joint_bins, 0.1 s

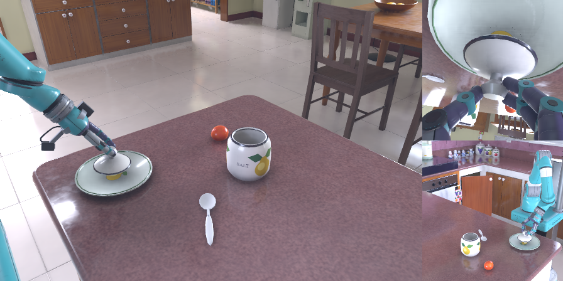R joints -45 25 119 -73 46 0, 422 181 81, 53 -25 -81, 18 97 -18, 18, tips 0 -16 122, 10 17 123, -10 16 123. Torso joints 531. Camera 219 -510 513, 49 70 -52, 81 -59 -2

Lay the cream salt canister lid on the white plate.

128 129 128 128 128 129 7 128 128 128 128 128 128 128 128 128 128
